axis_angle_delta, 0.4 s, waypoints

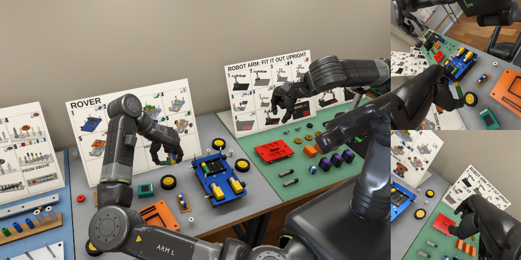R 424 -130 243, 0 0 -100, 99 -11 0, 18, tips 15 24 124, 15 70 125, 7 43 74, -10 40 66, -21 39 59. L 506 227 140, 0 0 -100, 39 92 0, 30, tips 15 -15 124, 15 -75 125, 6 -45 62, -11 -43 56, -22 -42 51. Base. Camera -50 439 758, 67 -37 -64, -48 -88 0

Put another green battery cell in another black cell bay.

right position: 0.0 0.0 0.0; gripper: 1.9; thumb: 0.0 -0.1 0.0; index: 0.0 0.0 0.0; middle: 0.0 0.0 0.0; ring: 0.0 0.0 0.0; little: 0.0 0.0 0.0
left position: -0.9 -4.8 -0.3; rotation: 0.00 0.00 -1.00 26.0; gripper: 1.5; thumb: 0.1 -1.1 -0.1; index: 0.1 1.0 -0.2; middle: 0.0 0.1 0.1; ring: 0.0 0.0 0.0; little: 0.0 0.0 0.0
base: 0.0 0.0 0.0
